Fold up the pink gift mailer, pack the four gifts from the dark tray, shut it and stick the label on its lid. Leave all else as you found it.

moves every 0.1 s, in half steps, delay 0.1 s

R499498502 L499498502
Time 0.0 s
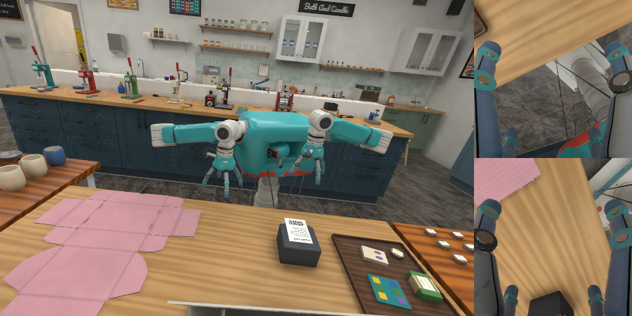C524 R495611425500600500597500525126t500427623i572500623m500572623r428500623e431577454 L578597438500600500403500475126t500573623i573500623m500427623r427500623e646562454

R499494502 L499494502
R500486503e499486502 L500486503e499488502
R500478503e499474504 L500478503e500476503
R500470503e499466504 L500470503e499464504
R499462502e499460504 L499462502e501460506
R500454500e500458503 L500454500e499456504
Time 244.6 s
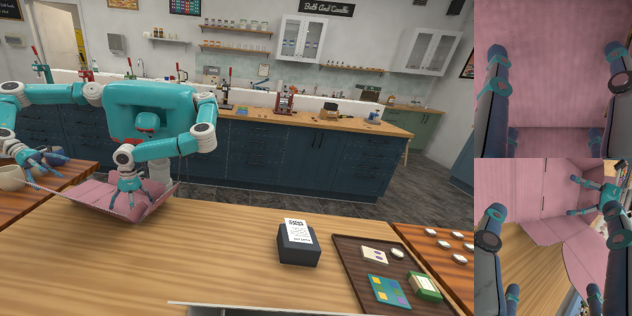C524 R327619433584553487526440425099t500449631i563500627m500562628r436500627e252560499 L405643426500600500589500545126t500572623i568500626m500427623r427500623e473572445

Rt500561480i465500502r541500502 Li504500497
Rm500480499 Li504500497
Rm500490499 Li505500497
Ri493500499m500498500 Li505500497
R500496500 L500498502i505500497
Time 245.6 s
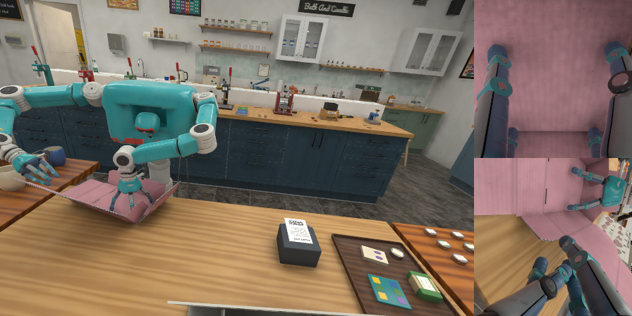C524 R328624426584553487526440425000t500518615i519500631m500524632r482500631e256567492 L405645426500600500589500545126t500572623i568500626m500427623r427500623e472573445

R505528460m500496499 L502504502i505500496
R505532466 L502506502i505500495
R505534474m500497500 L500508502500502500500i505500494
R504532480t500504497 L500508502
R506530480 L500510502
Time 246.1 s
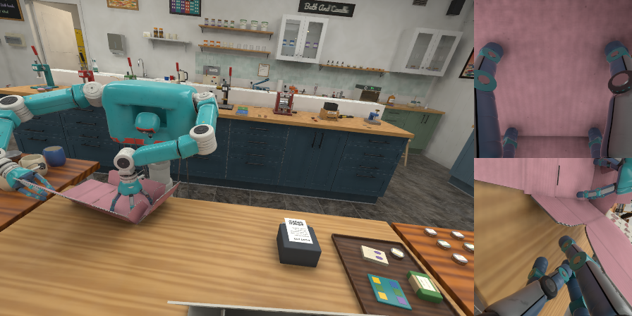C524 R329634417584553487526440425000t500518615i518500631m500525632r482500631e261575485 L405646426500600500590500545126t500573623i572500622m500427623r426500623e472574445

R514522482m500492498 Li501500501
R522512485 Lt500499500i499500502m500501501r501500501
R528504487 Li498500503
R530504489m500496499 Lr502500501
R530506491m500494499 Lt500498501
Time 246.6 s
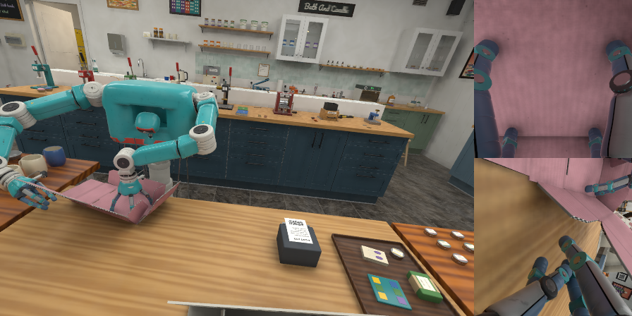C524 R334638413584553487526440425000t500518615i518500631m500523631r482500631e266579480 L405647426500600499589500545126t500574623i574500622m500427623r426500623e472574445

R528506491
R520502494t500504497m500494499 Li497500502
hold
Lt500497501r502500501
Li496500501
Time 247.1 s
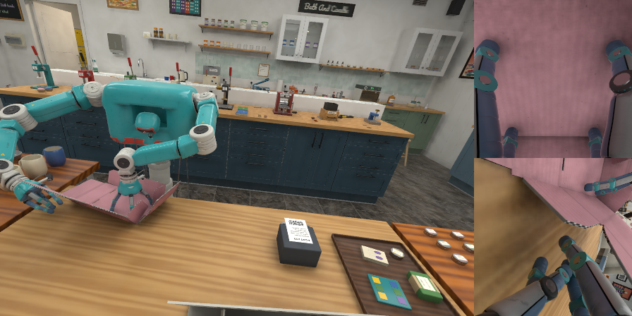C524 R339640411584553487526440425000t500519614i518500631m500524632r482500631e268580478 L405647426500600500589500545126t500573623i574500623m500427623r426500623e472574445

hold
R504496512 Li496500501r503500501
R513494528
R517492536
R519492536 Li495500502
R517492534 Lt500497502r503500501
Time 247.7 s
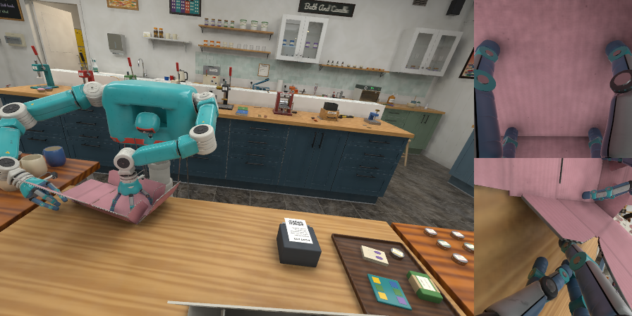C524 R342639417584553486526439425000t500519615i518500631m500524632r482500631e265578481 L405647426500600500589500545126t500573623i574500623m500427623r427500623e472574445

R515492532
R513492530 Lt500496502
R515492532 L500510502500500500500i495500502r504500501
R519492528500508494500 Lt500496501
R523494521498516486500 Li494500502
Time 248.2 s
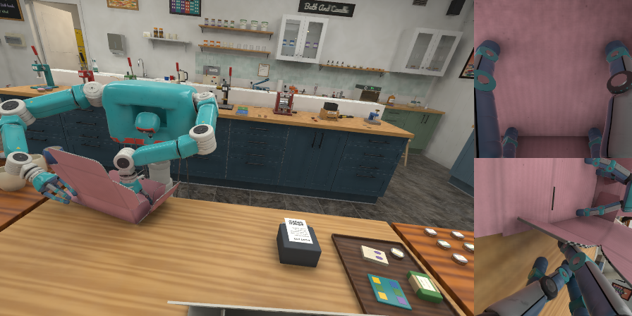C524 R346638425584553486525439425000t500519615i515500630m500524632r482500631e262577485 L405647426500600500589500545126t500573623i574500623m500427623r427500623e472574445

R522494519496522482500
R522494517496522482500
R524496513498514488500
R528496509498506494500i505500501 Lr504500502
R530496505i506500501
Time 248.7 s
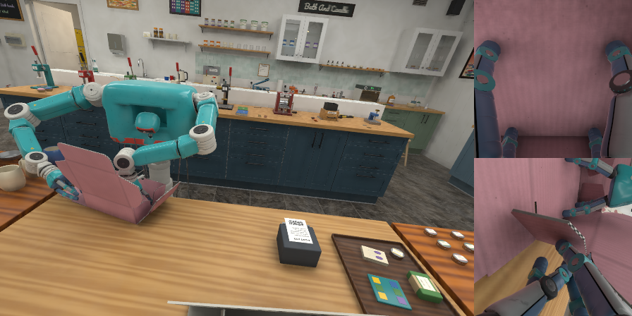C524 R352637429586541471505435424000t500519615i513500630m500524632r482500631e261583491 L405647426500600500589500545126t500573623i573500623m500427623r427500623e472574445

R530496505i507500501 Lm500502500
R530496507500504496500i509500502 Lt500495502i494500503
R536500511498506490500i506500501m500494499
R536502511496508488500m500497500
R538500513494508486500
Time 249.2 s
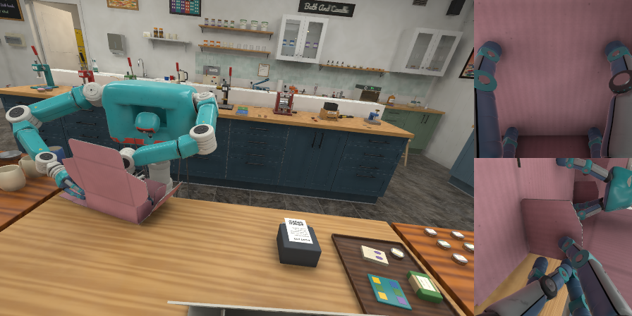C524 R358637431586536465497434425000t500518615i517500630m500523631r482500631e262589493 L405646426500600500589500545126t500573623i572500624m500429623r427500623e473574445

R542498509496504490500i504500501m500493499 Lm500499500
R544496505t500504497i504500501 Li496500501
R544498501i500500501m500491498 Lt500496501m500499500r503500502
R530500495i498500500m500491498 Li497500501m500499500
R518502494i496500499m500494499 Li498500501
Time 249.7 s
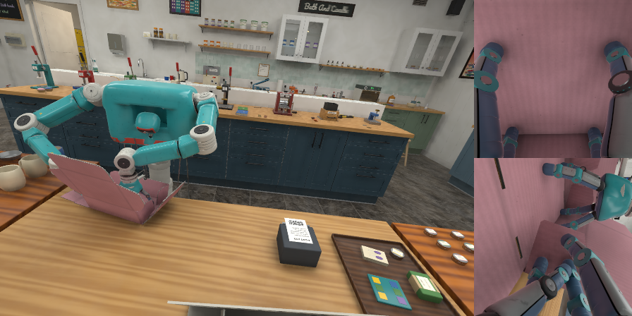C524 R368638432587531461491433427000t500518615i522500631m500524632r482500631e266594491 L405646426500600500589500545126t500572623i571500624m500428623r427500623e472574445

R512500490i497500499 Lt500497501m500498500
R506500488m500495499
R504498486m500494499 Li499500500
Lt500498501
R502500496 Lr504500501
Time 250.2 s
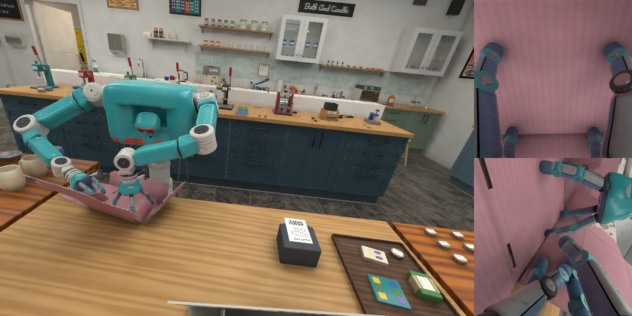C524 R370638430587531462491433427000t500518615i518500630m500524632r482500631e268594488 L405646426500600500589500545126t500572623i571500624m500427624r427500624e472574445

Li499500500
R500498500 Lt500498501i501500500
hold
R502498500 Lt500498501
R506498498
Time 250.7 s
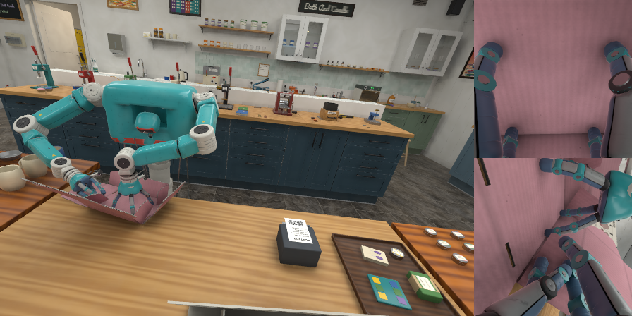C524 R370638429587531462491433427000t500518615i518500630m500525632r483500630e269595488 L405646426500600500589500545126t500572623i572500623m500427624r427500623e472574445

R508496498 Lr503500501
R508496498 Li501500500
Lm500499499
Rr499500500 Lt500499501
Lt500499500m500498499
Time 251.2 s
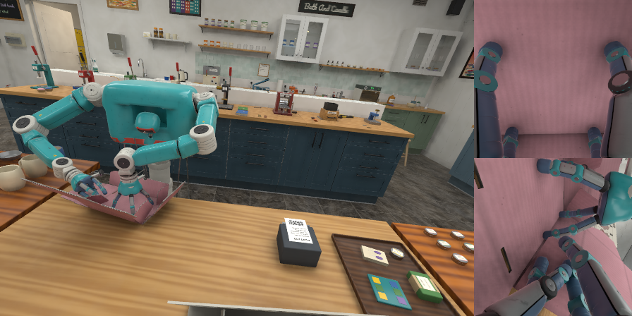C524 R372638429587531462491433427000t500518615i518500630m500525632r483500630e269595487 L405646426500600500589500545126t500572624i572500624m500428623r427500623e472574445

Li502500499
hold
hold
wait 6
Lm500499499
hold
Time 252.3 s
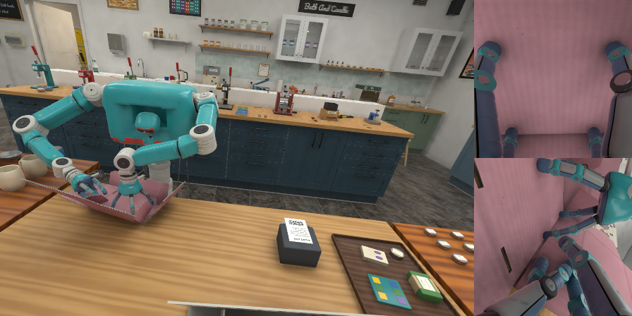C524 R372638429587531462492433427000t500518615i518500630m500525632r483500630e269595487 L405647426500600500589500545126t500573623i573500623m500427623r427500623e472574445

Rr498500501
hold
Lm500499500
Rr497500501 Lm500500501
Rr499500500
Rr499500500
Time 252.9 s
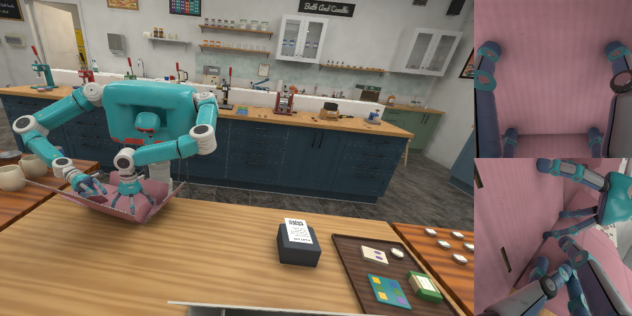C524 R372638429587531462492433427000t500518615i518500630m500525632r482500631e269595487 L405647426500600500589500545126t500573623i573500623m500427623r427500623e472574445

Rr503500499 Lt500498501
Rr495500501
Rr499500500
Rr495500501 Lm500501500
hold
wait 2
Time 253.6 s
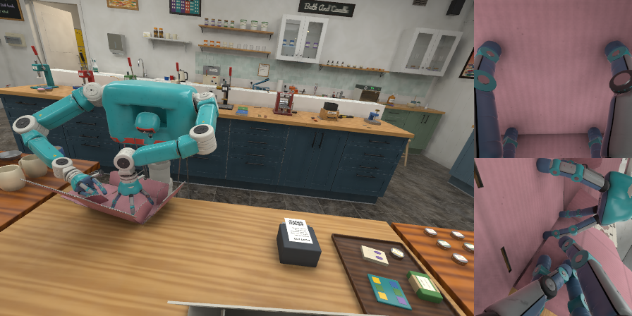C524 R372638429587531462491433427000t500518615i518500630m500525632r487500630e269595487 L405647426500600500589500545126t500573623i573500623m500427623r427500623e472574445

hold
hold
Li502500500
hold
hold
Li501500499
Lm500501501
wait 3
Lr503500502
Lm500502501
Lt500498502
Lm500502500
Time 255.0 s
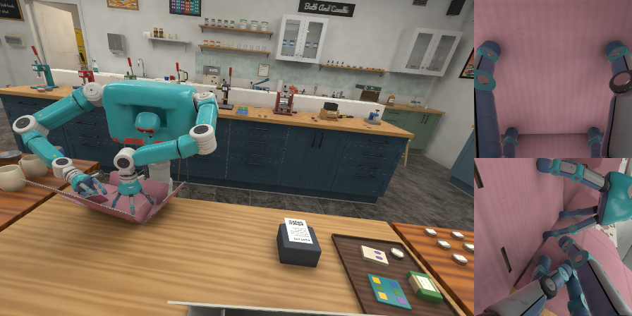C524 R372638429587531462491433427000t500518615i518500630m500525632r486500630e269595487 L405646426500600499589500545126t500573623i573500623m500427623r427500624e472574445

hold
Lr503500501
L500510504t500497500
Li500500501
Lr503500500
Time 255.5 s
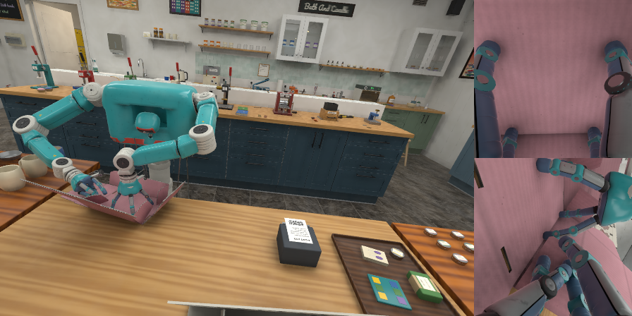C524 R372638429587531462492433427000t500518615i518500630m500525632r486500630e269595487 L405646426501600500589500545126t500573623i574500623m500427623r427500624e472574445

hold
Li499500500
Lm500502501
R500498500
Li499500500
Lr503500502
hold
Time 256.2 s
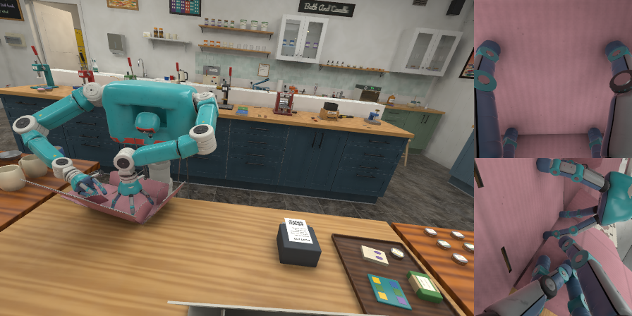C524 R372638429587531462491433427000t500518615i518500630m500525632r486500630e269595487 L405647426500600500589500545126t500573623i573500623m500427623r427500623e472574445

Li498500500
hold
Li498500501m500502502
hold
hold
Lm500503501r504500501
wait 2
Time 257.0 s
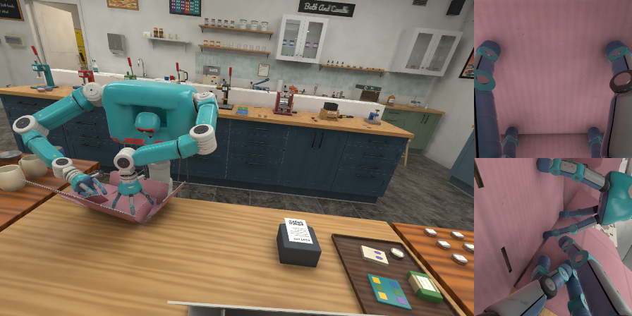C524 R372638429587531462491433427000t500518615i518500630m500525632r486500630e269595487 L405647426500600500589500545126t500573623i573500623m500427623r427500623e472574445

Lt500496502
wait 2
Li497500502r503500502
Rr500500499
hold
Li497500501m500503500
Rr494500501
hold
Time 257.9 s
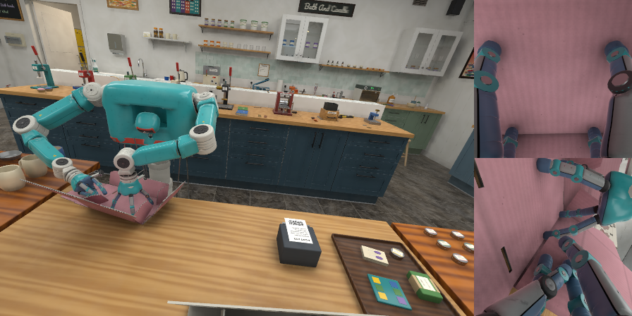C524 R372638429587531462491433427000t500518615i518500630m500525632r489500629e269595487 L405646426500600500589500545126t500573623i573500623m500428623r427500623e472574445

hold
Lr504500501
Lm500502502
hold
Lt500497501m500503502
R490494510
R479492523
R473490527
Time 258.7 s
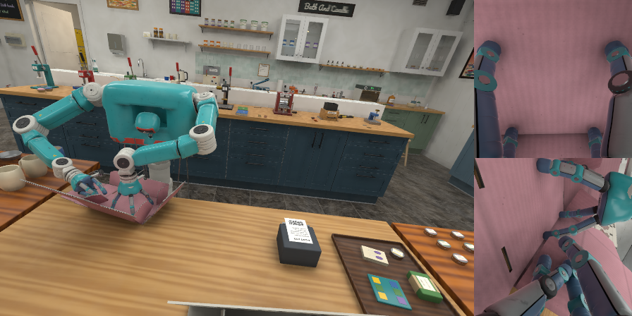C524 R370638431587531462492433427000t500518615i518500630m500525632r488500630e267594489 L405646426500600500589500545126t500573623i573500623m500427623r427500623e472574445

R473488527
R465488527 Lt500497501i496500501
R455490529
R451490531 Lm500503501
R451492533
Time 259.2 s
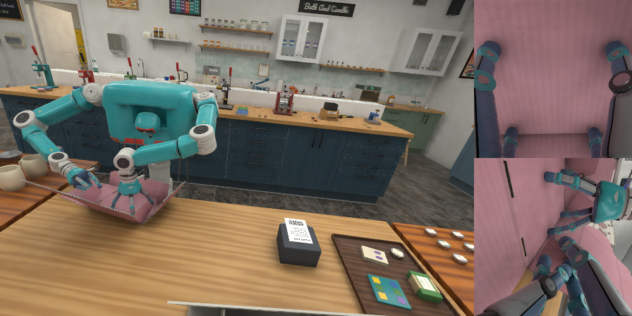C524 R360636438587531462492433427000t500518615i518500630m500525632r488500630e260591500 L405646426500600500589500545126t500573623i573500623m500427623r427500623e472574445

R453492541500498502500e475488563
R455490553500496502500e473480563
R457490559502494504500e473470561
R459490561502494504500e477468559
R479496560
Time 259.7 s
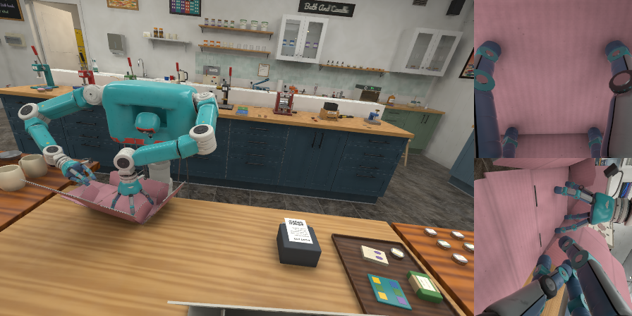C524 R348634452587534465496433426000t500518615i518500630m500525632r488500630e253584517 L405647426500600500589500545126t500573623i573500623m500427623r427500623e472574445

R503504560 Li497500502
R515506558
R517506558
R517504560 Li496500502
R517504558 Lt500496501
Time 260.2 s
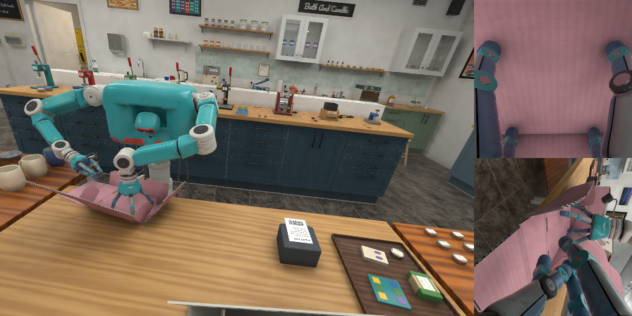C524 R349636468587534465496433426000t500518615i518500630m500525632r487500630e252584527 L405646426500600500589500545126t500573623i573500623m500427623r427500623e472574445

R517506552
R515508544
R513508538 Li496500501
R515508534
R511504522
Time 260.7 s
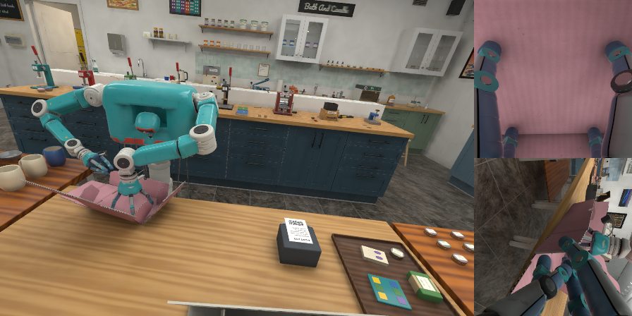C524 R353638480588534465496433426000t500518615i518500630m500525632r487500630e253586534 L405646426500600500589500545126t500573623i573500623m500427623r427500623e472574445

R502500508
Lt500496502
Lr504500502
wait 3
Rt500506495
hold
R500498500t500504497
hold
hold
R520502494
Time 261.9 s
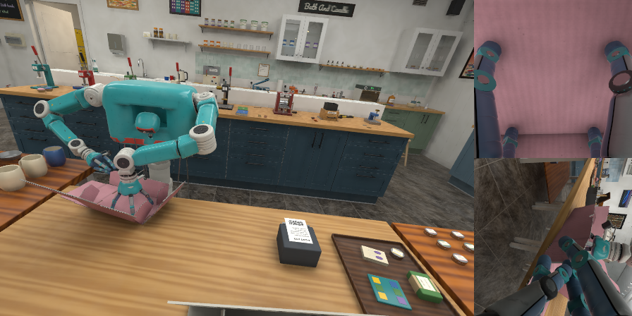C524 R354639482588534465497433426000t500518615i518500630m500525632r487500630e253586535 L405646426500600500589500545126t500573623i573500623m500427623r427500623e472574445

R542506489
R550506487 Lt500496502
R544506487
R523502475 Lr504500501
R501500462
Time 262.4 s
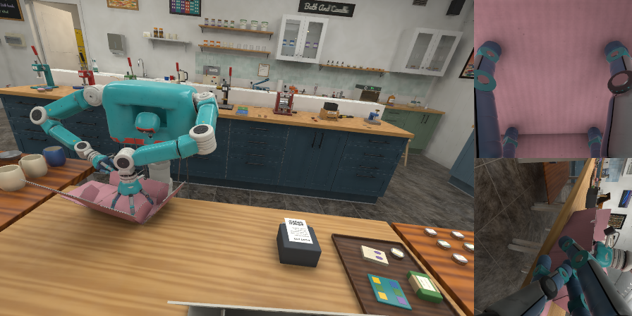C524 R364641479588534465496433426000t500518615i518500630m500525632r487500630e256593522 L405646426500600500589500545126t500573624i573500623m500427623r427500623e472574445

R491498458
R491498456 Lt500496501
R493498456
R493498458 Lm500502501
R493496456m500493499
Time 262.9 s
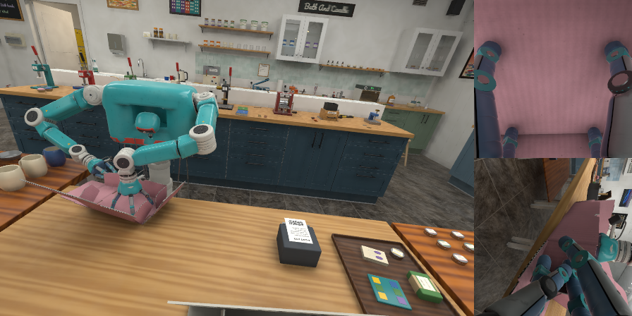C524 R362641468588534466497433426000t500518615i518500630m500524632r487500630e257592514 L405646426500600500589500545126t500573623i573500623m500427623r427500623e472574445

R495496456m500494499 Li497500502
R501498462 Lt500497501
R507498470t500506495 Lr503500502
R511496476
R511496476
